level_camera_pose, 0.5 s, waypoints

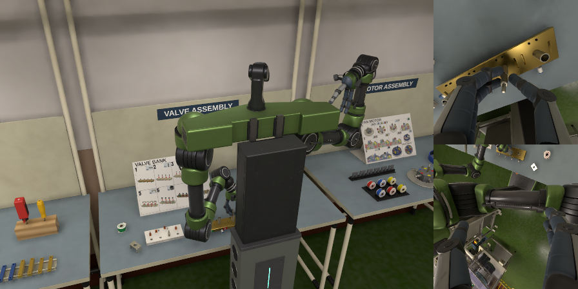R 527 596 1445, -42 85 -32, 63 53 57, 126, tips 0 -75 146, 12 74 147, -12 74 147. L 84 1212 1478, 0 100 0, 97 0 -26, 9, tips 0 14 145, 12 -12 147, -12 -12 147. Base. Camera 2111, 0 48 88, 100 0 0
R632649611458585468563553557126t500500500i500500500m500500500 L521803620500600500597500474009t500500500i500500500m500500500 B500500500

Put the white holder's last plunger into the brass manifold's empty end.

L522803619500600500597500474009
